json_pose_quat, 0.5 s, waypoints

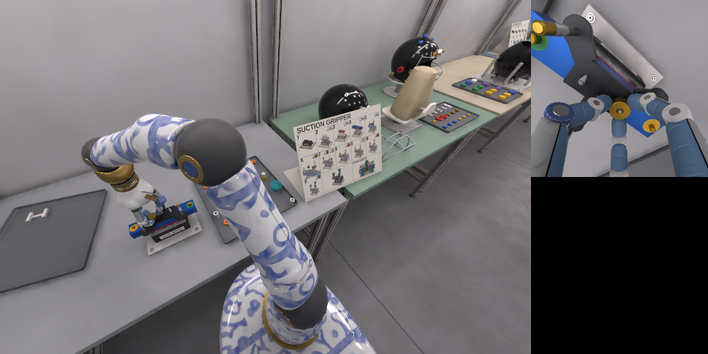R 480 253 120, 0 0 -100, -20 98 0, 20, tips 0 -18 147, 17 9 147, -15 8 147. Base. Head -30 47. Camera 9 111 657, 59 -34 -73, -50 -87 0
{"arm": {"position": [0.480, 0.253, 0.120], "rotation": [0.002, 0.100, -0.995, 0.001], "gripper": 0.020, "thumb": [0.000, -0.018, 0.147], "index": [0.017, 0.009, 0.147], "middle": [-0.015, 0.008, 0.147]}, "base": [0.000, 0.000, 0.000], "head": [-0.524, 0.819]}

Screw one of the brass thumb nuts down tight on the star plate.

{"arm": {"position": [0.480, 0.253, 0.119], "rotation": [-0.001, 0.457, -0.890, -0.002], "gripper": 0.030, "thumb": [0.000, -0.023, 0.147], "index": [0.021, 0.012, 0.147], "middle": [-0.019, 0.011, 0.147]}}
